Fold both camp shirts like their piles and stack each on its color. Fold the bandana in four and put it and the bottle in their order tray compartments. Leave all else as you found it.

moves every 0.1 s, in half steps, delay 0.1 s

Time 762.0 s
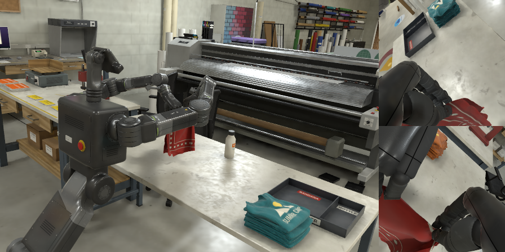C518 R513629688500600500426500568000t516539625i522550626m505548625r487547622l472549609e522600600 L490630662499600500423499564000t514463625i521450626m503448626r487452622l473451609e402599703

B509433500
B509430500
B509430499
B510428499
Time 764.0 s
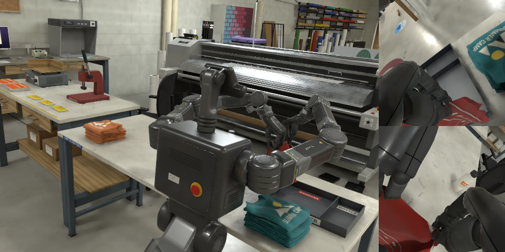C518 R625629611500600500427500568000t516539625i522550626m505548625r487547622l472549609e633600523 L601630585499600500423499564000t515463625i521450626m503448626r487452622l473451609e514599627

B504468500
B503473500
B503479500
B502484500
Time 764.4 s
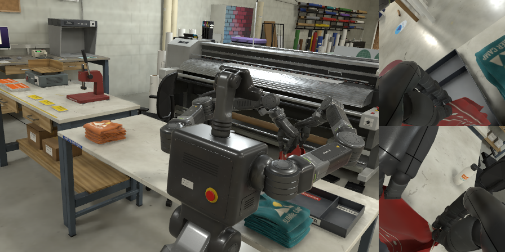C518 R635629604500600500427500568000t516539625i522550626m505548625r487547622l472549609e642600517 L611630578498600500423499564000t515463625i521450626m503448626r487452622l473451609e523599621

B501490500
B500495500
hold
hold
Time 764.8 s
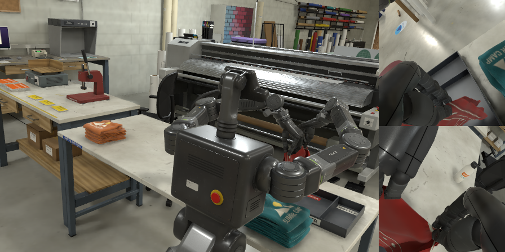C518 R637629603500600500427500568000t516539625i522550626m505548625r487547622l472549609e645600515 L613630577499600500423499564000t515463625i521450626m503448626r487452622l473451609e526599619

hold
hold
hold
hold
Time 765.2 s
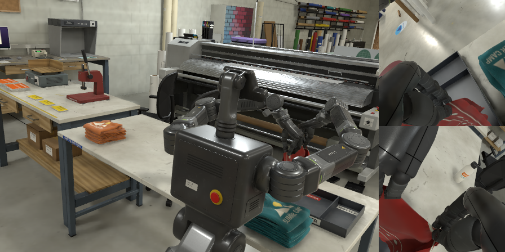C518 R637629603500600500427500568000t516539625i522550626m505548625r487547622l472549609e645600515 L613630577499600500423499564000t515463625i521450626m503448626r487452622l473451609e526599619

hold
hold
hold
hold
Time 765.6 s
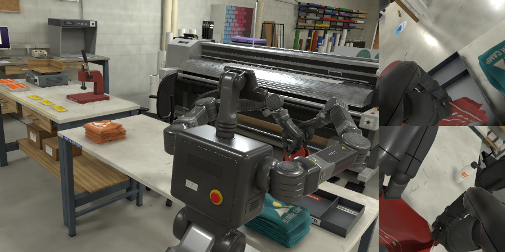C518 R636629603500600500427500568000t516539625i522550626m505548625r487547622l472549609e645600515 L613630577499600500423499564000t515463625i521450626m503448626r487452622l473451609e526599619

hold
hold
hold
hold
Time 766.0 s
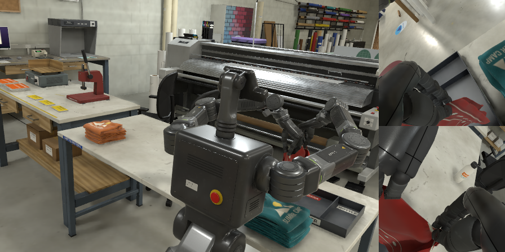C518 R637629603500600500427500568000t516539625i522550626m505548625r487547622l472549609e645600515 L613630577499600500423499564000t515463625i521450626m503448626r487452622l473451609e526599619

hold
hold
hold
hold
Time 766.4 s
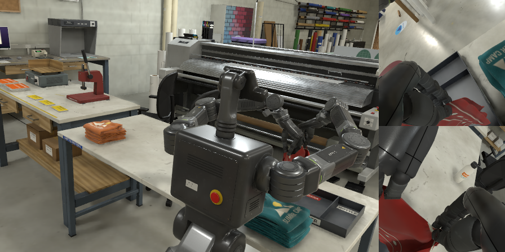C518 R637629603500600500427500568000t516539625i522550626m505548625r487547622l472549609e645600515 L613630577499600500423499564000t515463625i521450626m503448626r487452622l473451609e526599619

hold
hold
hold
hold
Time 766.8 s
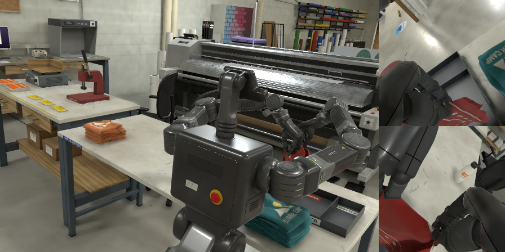C518 R637629603500600500427500568000t516539625i522550626m505548625r487547622l472549609e645600515 L613630577499600500423499564000t515463625i521450626m503448626r487452622l473451609e526599619

hold
hold
hold
R502498496500498500500 L502498496
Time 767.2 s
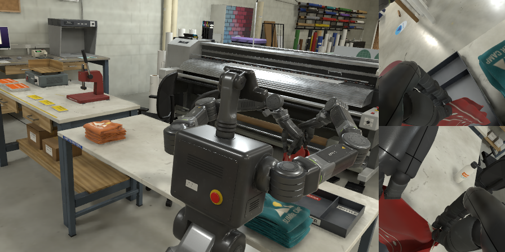C518 R637629603500600500427500568000t516539625i522550626m505548625r487547622l472549609e645600515 L613630577499600500423499564000t515463625i521450626m503448626r487452622l473451609e526599619

R506498492500496500500 L509498492
R515498487500492500500 L515496487
R521500481500488500500 L519496482
R525500480500486500500 L522496480
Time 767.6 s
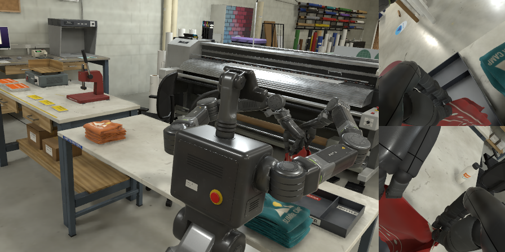C518 R639630601500600500424500564000t516539625i522550626m505548625r487547622l472549609e645600515 L616630575499600500423499564000t515463625i521450626m503448626r487452622l473451609e529599618

R525500480500486500500 L525498480
R524498481500486500500 L525498477
R524498481500486500500 L525498477
R525496480500486500500 L525498477499502499500
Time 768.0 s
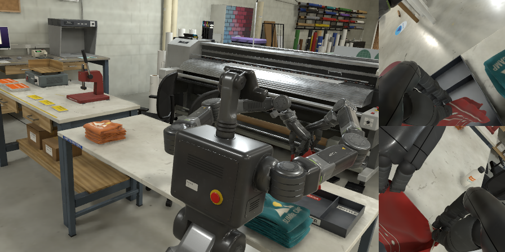C518 R644630598500600500418500557000t516539625i522550626m505548625r487547622l472549609e644601515 L621630571498600500423499564000t515463625i521450626m503448626r487452623l473451609e534599615

R528496480500486500500 L526498479
R528496480499486499500 L525498480
R526498481499484499500 L525496480
R525498480500484497500 L524496478
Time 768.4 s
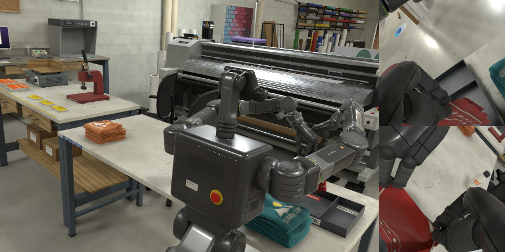C518 R650630594500600500413500549000t516539625i522550626m505548625r487547622l472549609e642600518 L627630568499600500424499565000t514463625i521450626m503448626r487452623l473451609e539599611

R522496480501486499500 L524496478e525492480
R522496480500486500500 L524498478e525492480
R521494481500488500500 L521498478
R513498485499490499500 L515500484500502500500
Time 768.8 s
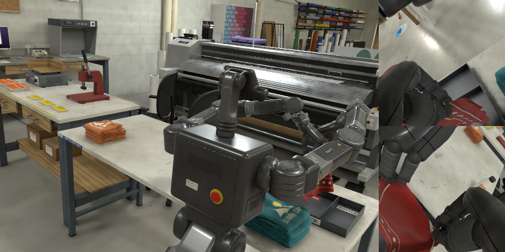C518 R655630591500600500409500541000t516539625i522550626m505548625r487547622l472549609e640598521 L632630564499600500424499565000t514463625i521450626m503448626r487451623l473451609e544598608

R509496489499492499500 L509496489
hold
L497498497
R494496497501500499500
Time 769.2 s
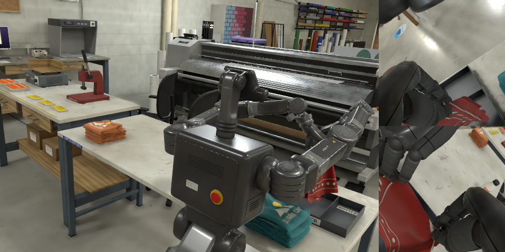C518 R657629589500600500407500537000t516539625i522550626m505548625r487547622l472549609e637597524 L633630563499600500425499566000t514463625i521450626m503448626r487451623l473451609e546598606

hold
R497498497
hold
hold
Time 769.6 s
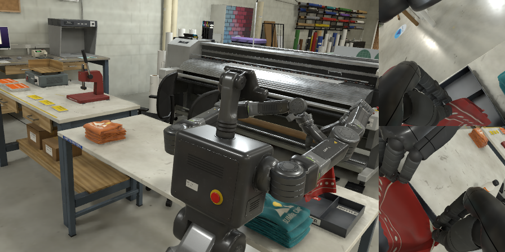C518 R657629589500600501407500537000t516540625i522551626m505548625r487547622l472549609e638597523 L634630562499600500425499566000t514463625i521450626m503448626r487451623l473451609e546598606

hold
hold
hold
hold
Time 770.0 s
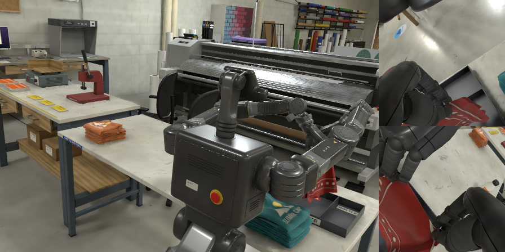C518 R657629589500600501407500537000t516540625i522551626m505548625r487547622l472549609e638597523 L634630563499600500425499566000t514463625i521450626m503448626r487451623l473451609e546598606

hold
hold
hold
hold
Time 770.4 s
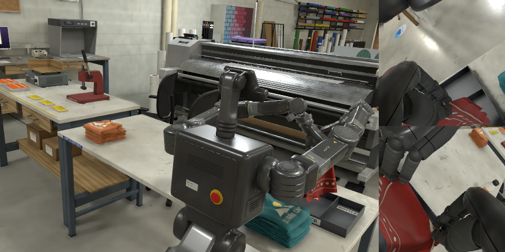C518 R657629589500600501407500537000t516540625i522551626m505548625r487547622l472549609e638597523 L634630563499600500425499566000t514463625i521450626m503448626r487451623l473451609e546598606

hold
hold
hold
hold
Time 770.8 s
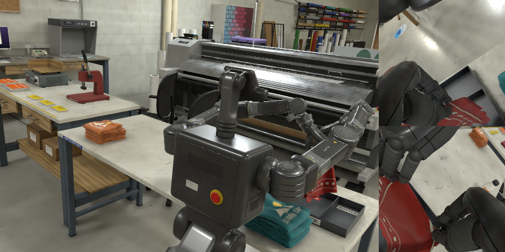C518 R657629589500600501407500537000t516539625i522551626m505548625r487547622l472549609e638597523 L634630563499600500425499566000t514463625i521450626m503448626r487451623l473451609e546598606

hold
hold
hold
hold
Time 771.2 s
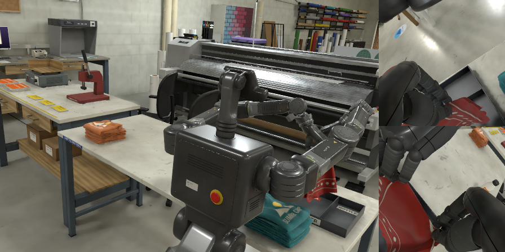C518 R657629589500600501407500537000t516539625i522551626m505548625r487547622l472549609e638597523 L634630563499600500425499566000t514463625i521450626m503448626r487451623l473451609e546598606

hold
hold
hold
hold
hold
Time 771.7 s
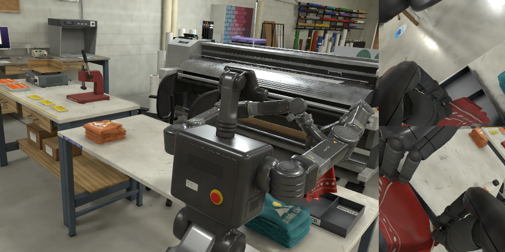C518 R657629589500600501407500537000t516539625i522551626m505548625r487547622l472549609e638597523 L634630563499600500425499566000t514463625i521450626m503448626r487451623l473451609e546598606

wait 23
R502498493 L500498494
R506498489499502499500 L508500490
R516500482499504499500 L516502485
R521502478500506500500 L522504480
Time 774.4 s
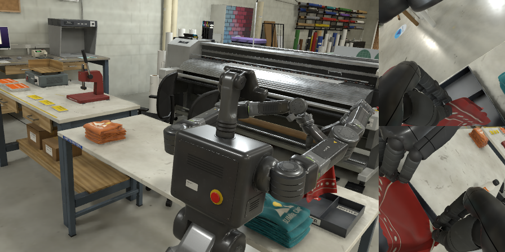C518 R658629589500600500407500538000t516539625i522550626m505548625r487547622l472549609e638597522 L635630562499600500425500566000t514463625i521450626m503448626r487451623l473451609e548598605

R522502474500506500500 L525504477
R522502474500506500500 L525504474
R524504473499506499500 L527506476
R524506473500506500500 L527508476e523490471
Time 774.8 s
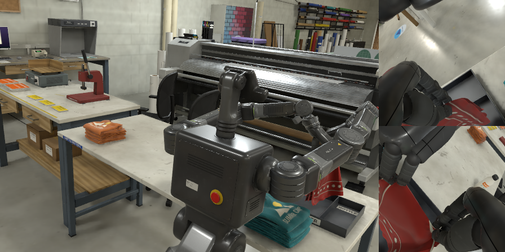C518 R663630584500600500409500542000t516539625i522550626m505548625r487547622l472549609e642598518 L640631558499600500425499566000t515463625i521450626m503448626r487452623l473451609e553598600

R524508473500506500500 L527508476e521482470
R525506471501506499500 L527506476e521484470
R525510471500506497500 L528510474
R528512472499506499500 L530512473500498497500
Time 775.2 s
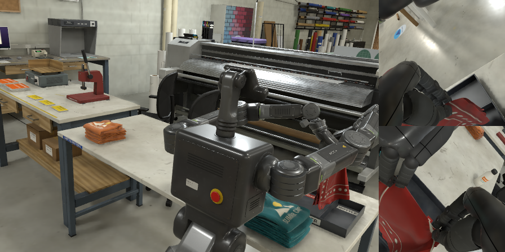C518 R669632579501600500411501545000t516539625i522550626m505548625r487547622l472549609e646600513 L646634553499600500425499566000t515463625i521450626m503448626r487452623l473451609e558596594

R525512474500506500500 L528512472
R519516477500506500500 L521518476
R508522485e512512478 L509522486
R497528494e509512483 L500526497
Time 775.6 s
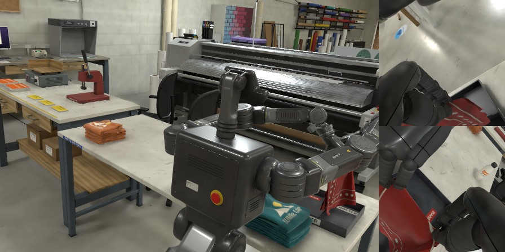C518 R674635575501600500413501549000t516539625i522550626m505548625r487547622l472549609e648602509 L652637548499600499424500565000t515463625i521450626m503448626r487452622l473451609e562598589

R489528502 L491526508
R483524511500496500500 L484524515
R479516516499494499500 L476516519
R474510521499494499500 L472510520499500499500
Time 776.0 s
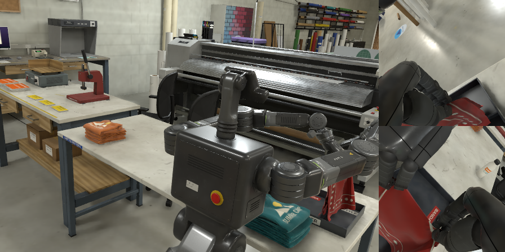C518 R673641576501600500412501548000t516539625i522550626m505548625r487547622l472549609e649604509 L650642550500600500424500565000t515463625i521450626m503448626r487452622l473451609e560601593

R469506523499496499500 L469504525
R466504525499496499500 L466502528499500499500
R463502528499494499500 L465500529499500499500
R462502529499494499500 L462502529
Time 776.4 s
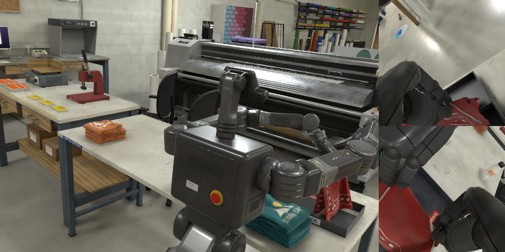C518 R668642580502600499411503545000t516539625i522550626m505548625r487547622l472549609e647605512 L645643554501600499424501565000t515463625i521450626m503448626r487452622l473451609e554602600

R462504529500496497500 L463504528497500497500
R465506527500496497500 L465506527
R468508524497498497500 L466508525
R469510523 L469508525497502500500
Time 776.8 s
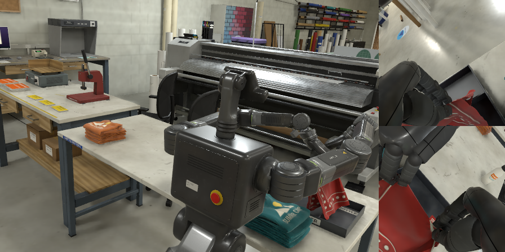C518 R662644586504600498409504542000t516540624i522550626m505548625r487547622l472549609e645606515 L639645560502600498424503565000t515463625i521450626m503448626r487452622l473451609e548604606

R468512524497500497500 L469510525496500498500
R468512524 L469510525497500497500
R468512524497500497500 L468512524497500497500
R471514521497500497500 L469514523
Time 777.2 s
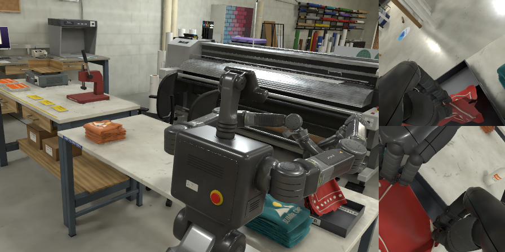C518 R656647591505600496409506542000t516540624i522550626m505548625r487547622l472549609e643607518 L633647565503600496424505565000t515463625i521450626m503448626r487452622l473451609e541608611

R471516521499500496500 L471516521497500497500
R471516521499500496500 L474516521
R472516520497502497500 L474518521497500497500e468514518
R474518521499504499500 L475520520
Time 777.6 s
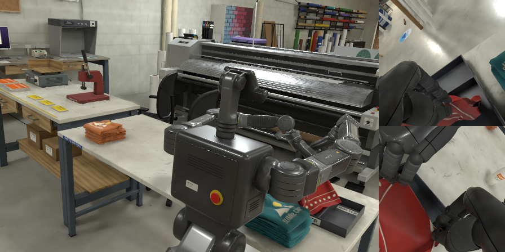C518 R651650595507600495410509542000t516540624i522550626m505548625r487547622l472549609e641608521 L628650569505600494424508565000t515463625i521450626m503448626r487452622l473451609e535611615

R475520520500506497500 L475522520497500497500
R475522520500506497500 L474526519
R476522519499504496500 L475526520
R476524519499504499500 L476528519499500499500
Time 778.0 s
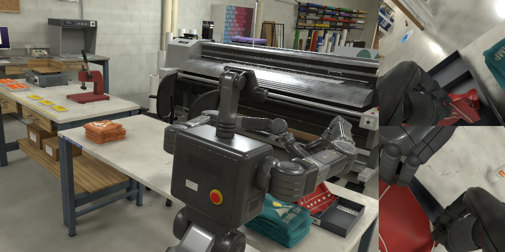C518 R647654599509599494411511545000t516540624i522551626m505548625r487547622l472549609e639610523 L624655573507600493425510565000t515463625i521450626m503448626r487452622l473451609e529614618

R477526516499506499500 L476528519497500497500
R478526515500506497500 L478526517
R477526516499506496500e491506511 L478526515497500497500
R477528516499506496500 L480528513
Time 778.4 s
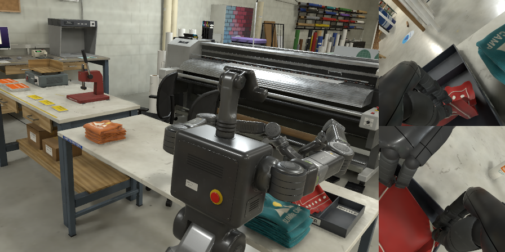C518 R643660603510599492413513548000t516540624i522551626m505548625r487547622l472549609e637613525 L620661576508599492425512565000t515463625i521450626m503448626r487452622l473451609e524619620

R478528515499508496500 L481530515499500499500
R480530513500508497500 L481530515500500497500e477516505
R484532512500508497500 L482530513497500497500e477516505
R484534512500508497500 L482532513
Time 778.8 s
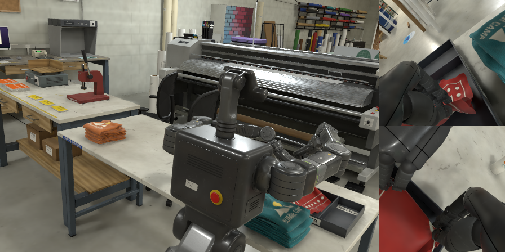C518 R639666606512599491416515552000t516540624i522551626m505548625r487547622l472549609e636615526 L616667579510599491425513565000t515463625i521450626m503448626r487452622l473451609e519622621

R484532512500508497500 L485534513497500497500
R484530512500508497500 L485532513
R485532511500508497500 L485530511
R487534509500508497500 L487532509499500499500
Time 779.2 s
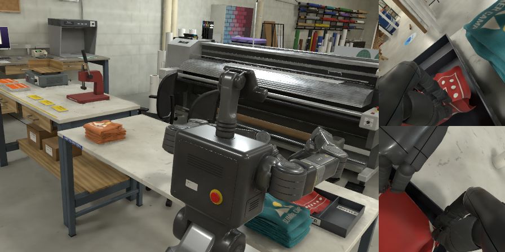C518 R636672609513599490419517556000t516540624i522551626m505548625r487547622l472549609e634618528 L614673582511599489425516564000t515463625i521450626m503448626r487452622l473451609e515627621

R488532508500508497500 L488532508
R490530507500508497500 L488530508499500499500
R491522505500508497500 L491522505
R494516503 L493516504499500499500
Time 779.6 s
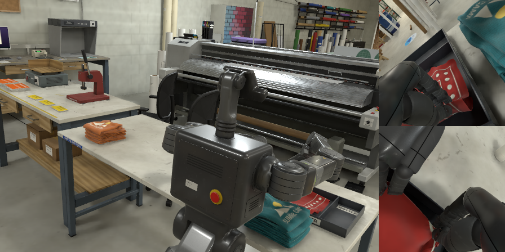C518 R634679611514598489423518561000t516540624i522551626m505548625r487547622l472549609e633621528 L611680584512599488425517564000t515463625i521450626m503448626r487452622l473451609e513630621

L497508500
R500502497500502500500
R500498497
hold
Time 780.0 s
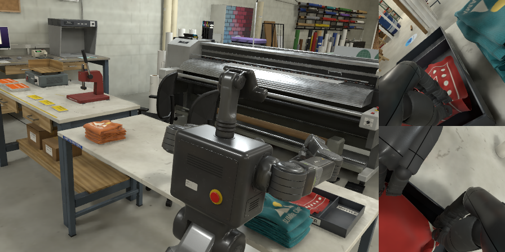C518 R634680611515598488424519562000t516540624i522551626m505548625r487547622l472549609e632622529 L611681584513598488425518564000t515463625i521450626m503448626r487452622l473451609e512632621

hold
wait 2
R499498496
hold
hold
